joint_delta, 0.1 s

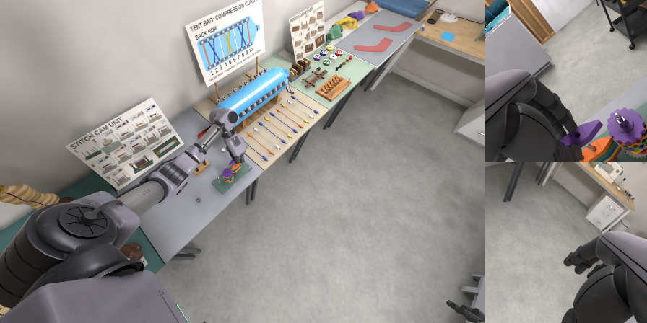R joints -8 58 125 40 -69 32, 455 -425 329, 0 0 -100, 100 0 0, 96, tips 15 -12 123, 26 105 124, 5 106 125, -16 106 122, -40 102 103. L joints 25 25 70 59 -103 -95, 477 369 147, -1 0 -100, 6 100 0, 13, tips 15 -32 124, 22 -61 125, 5 -60 125, -12 -42 56, -28 -40 51. Torso joints 802. Base. Head 45 62. Camera 205 45 916, 33 33 -88, 71 -71 0

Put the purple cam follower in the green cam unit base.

R500501500501501501500 L514483458475518474487t501488497i499506498m500505497r500500500l500500500 B500500500 E501499
